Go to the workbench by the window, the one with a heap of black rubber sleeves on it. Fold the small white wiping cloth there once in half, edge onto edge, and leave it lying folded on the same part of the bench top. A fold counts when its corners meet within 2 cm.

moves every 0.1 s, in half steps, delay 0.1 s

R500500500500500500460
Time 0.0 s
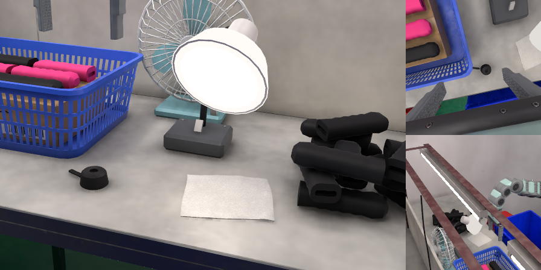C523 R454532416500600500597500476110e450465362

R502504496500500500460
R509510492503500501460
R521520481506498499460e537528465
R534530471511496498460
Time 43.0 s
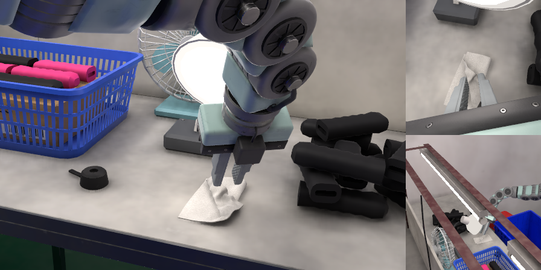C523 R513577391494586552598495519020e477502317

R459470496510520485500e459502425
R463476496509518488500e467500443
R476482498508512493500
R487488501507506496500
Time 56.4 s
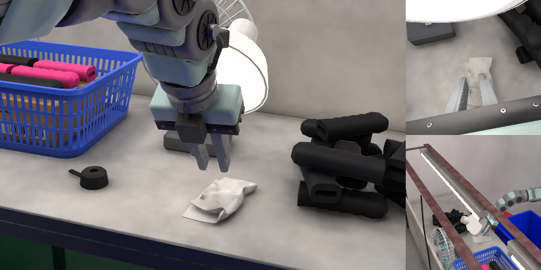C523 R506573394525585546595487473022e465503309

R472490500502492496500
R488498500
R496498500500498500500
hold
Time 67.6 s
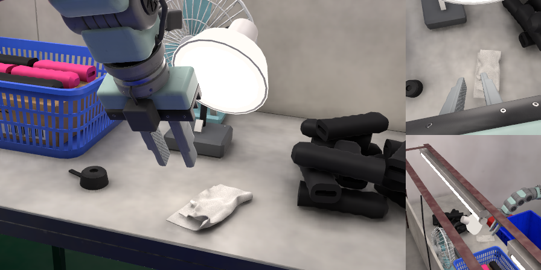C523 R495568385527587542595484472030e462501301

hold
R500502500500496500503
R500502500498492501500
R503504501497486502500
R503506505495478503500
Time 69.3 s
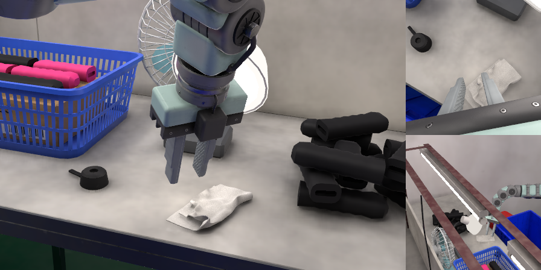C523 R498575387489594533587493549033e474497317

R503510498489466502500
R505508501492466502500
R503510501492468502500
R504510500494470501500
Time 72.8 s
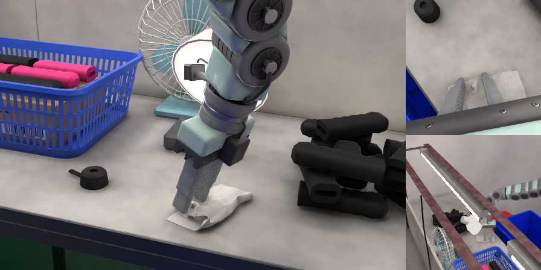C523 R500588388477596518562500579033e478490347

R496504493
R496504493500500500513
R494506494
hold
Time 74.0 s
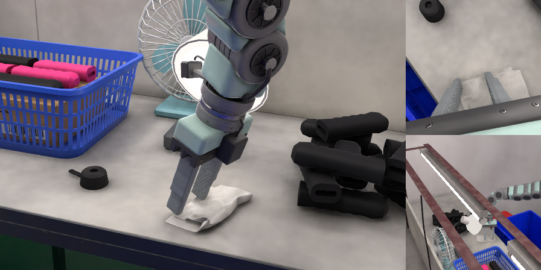C523 R499585387477596518562500579046e477492343

R492470493504514500500
R490472499507524500500
R483474494509528499500
R483472494511532498500
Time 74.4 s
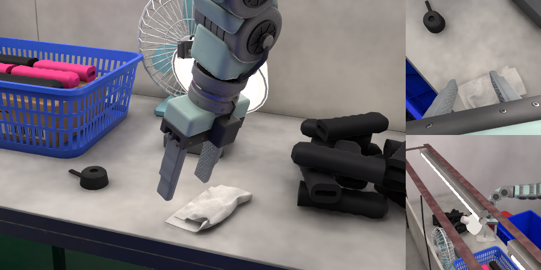C523 R497579386481595524571497570068e475494331

R480474493512532500500
R481472495513532502500
R481472495510532501500
R480474493510532501500e490492439
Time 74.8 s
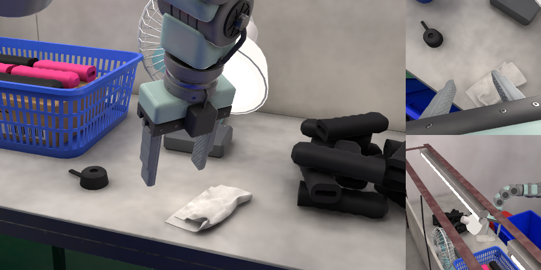C523 R493572384491593535587490549070e473497311

R484476496510528501500e490492446
R487480494510522501500e490496455
R492484498507516500500e492500470
R496490500505510501500e494504485
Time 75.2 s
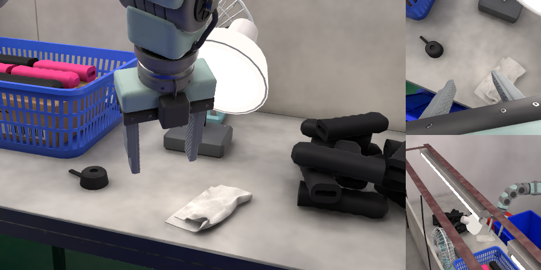C523 R490567383498591541594487533070e470495302

R498496501e496506493
R499500498501502502500
hold
hold
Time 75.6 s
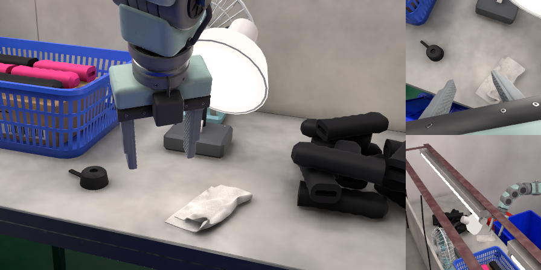C523 R489567383498591542594488530070e470496301

hold
hold
hold
hold
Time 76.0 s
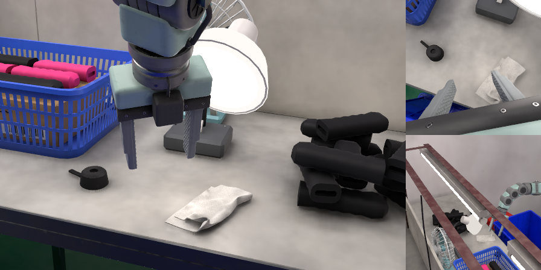C523 R489567383498591542594488531070e470496301

hold
hold
hold
hold
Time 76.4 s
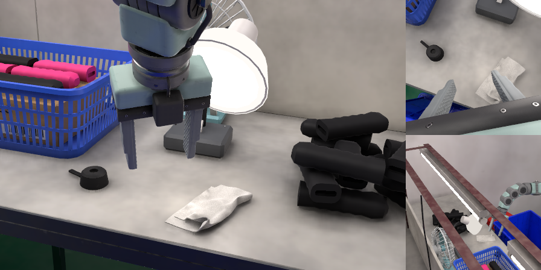C523 R489567383498591542594488531070e470496301

done
